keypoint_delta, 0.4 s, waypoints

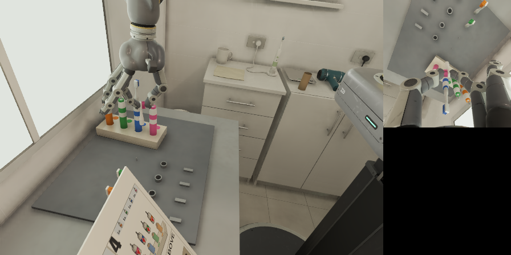R -112 315 549, -5 100 -2, -94 -5 -35, 8, tips 0 -18 175, 30 103 173, 0 14 177, -30 96 175. Base. Camera 523, 6 58 81, 100 -10 0

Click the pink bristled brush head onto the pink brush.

R507477523490499499511500495t500518492i500505497m500471485r500498500 B500500500
